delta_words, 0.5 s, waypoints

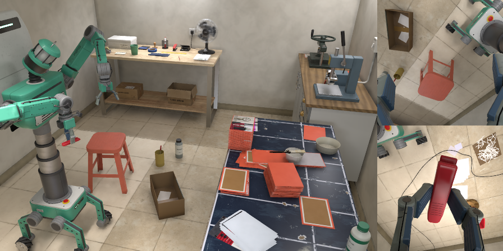R -613 866 1456, 0 100 0, 72 0 -69, 23. L -511 839 1878, -1 100 0, -81 -1 -59, 116. Base. Camera 1156, 0 47 88, 100 0 0

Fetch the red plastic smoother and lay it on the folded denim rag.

R right 0 close 22 L right 0 tipaway 0 B372501501
